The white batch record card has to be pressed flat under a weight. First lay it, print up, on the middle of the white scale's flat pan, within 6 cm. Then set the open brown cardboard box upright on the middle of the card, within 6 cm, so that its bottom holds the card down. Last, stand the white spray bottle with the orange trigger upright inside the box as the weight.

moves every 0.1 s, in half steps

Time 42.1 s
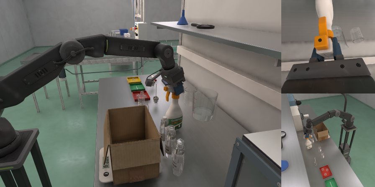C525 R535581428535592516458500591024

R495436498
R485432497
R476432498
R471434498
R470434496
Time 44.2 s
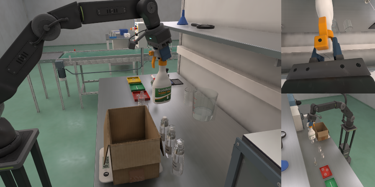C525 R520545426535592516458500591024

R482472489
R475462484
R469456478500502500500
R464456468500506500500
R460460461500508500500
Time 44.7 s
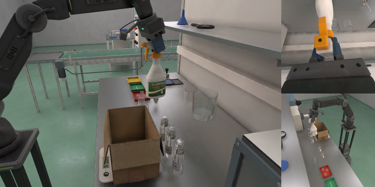C525 R512535420536592516460500592024

R459470452500508500500
R462482444500508500500
R465492437500510500500
R467494436500510500500
R467496436500510500500
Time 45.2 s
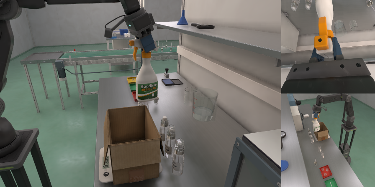C525 R504532407537592513467500594024

R465496437500510500500
R466498439498510501500
R466498439498508501500
R467496436500508500500
R467498436500510500500
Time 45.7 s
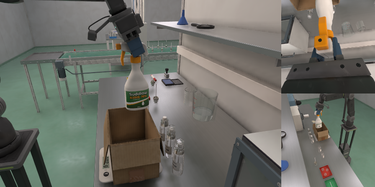C525 R494532388538592509476500597024

R470510441500510500500
R473524448500508500500
R479542463
R487556480
R493566492
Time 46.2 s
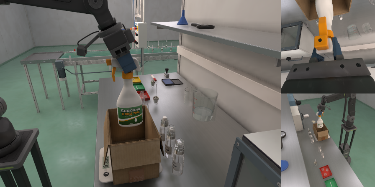C525 R489543379539592508480500598024

R496568497
R498568501
R500566500
R500566500
R498568501
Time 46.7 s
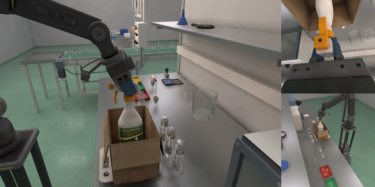C525 R489561378539592508480500598024

R498564501
R498556501
R498544501
R497536499
R499522498
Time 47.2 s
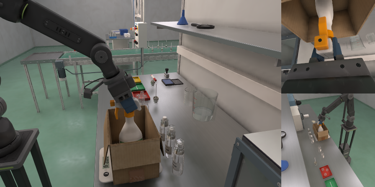C525 R489575379539592508480500598024

R499514498
hold
hold
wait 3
R500500500
R500504500
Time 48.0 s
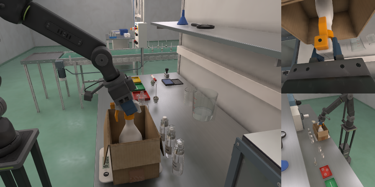C525 R489576378539592508480500598024

R500506500
R498504501
R498502501
R498502501
R500502500
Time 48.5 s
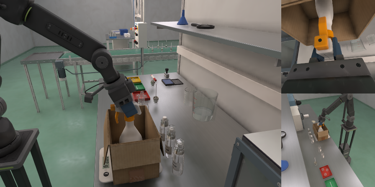C525 R489578379539592508480500598024

hold
R500500500
hold
R498500501
R498502501
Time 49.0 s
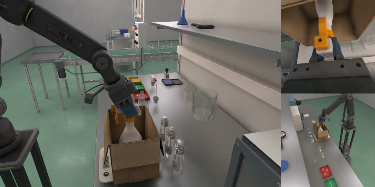C525 R489579379539592508480500598024

hold
R500498500
hold
hold
hold
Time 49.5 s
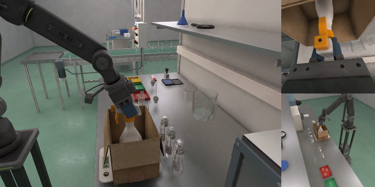C525 R489579379539592507480500598024

hold
hold
hold
hold
R500502500500502500538
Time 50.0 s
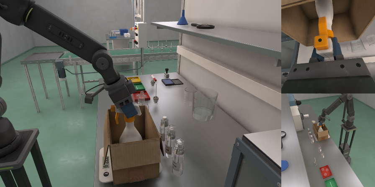C525 R489579379539592507480500598024

hold
R500502500500500500500
hold
hold
hold
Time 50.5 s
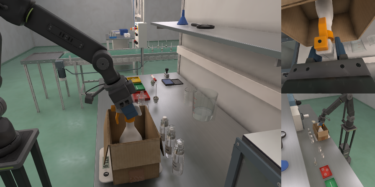C525 R489579379538592507481500598035

hold
hold
hold
hold
hold
hold
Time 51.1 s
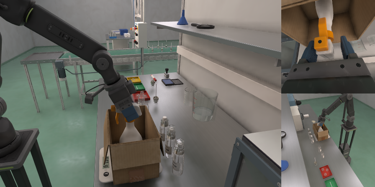C525 R489579379539592507481500598062

R497494499
R497486499500498500508
R495474498499496503500
R490462499499496503517
R487446498499494503500
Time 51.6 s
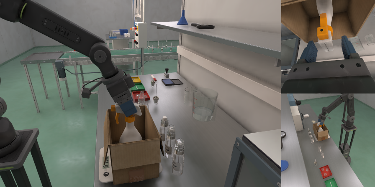C525 R487572378537592508478500598071

R483434498499492503524
R480426502499492503500
R476424511499492503510
R471438534498490505500
R465454556498490505500
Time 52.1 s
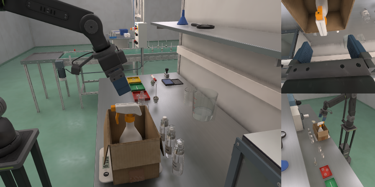C525 R482556381534593510471500596094

R464470571498490505500
R465480577499490503500
R466486579499490503500
R465488577500490504500
R466490574500490504500
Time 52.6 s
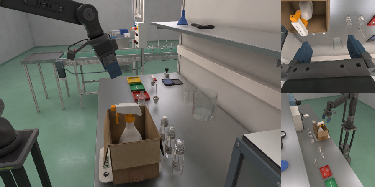C525 R472550403529595512462500593094

R469490568500492504500
R474490556499492503500
R481492543499494503500
R487496530501496502500
R492498518501498502500
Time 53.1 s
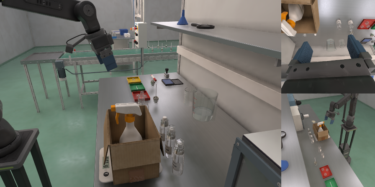C525 R466548415527596513457500590094

R496500509
R499500503
hold
hold
hold
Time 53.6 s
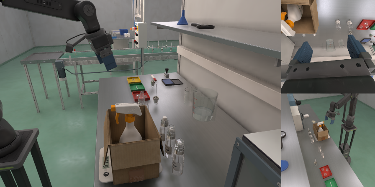C525 R466548415526596513457500590094

hold
hold
hold
hold
hold
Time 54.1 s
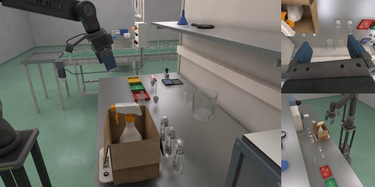C525 R466548415526596513457500590094

done
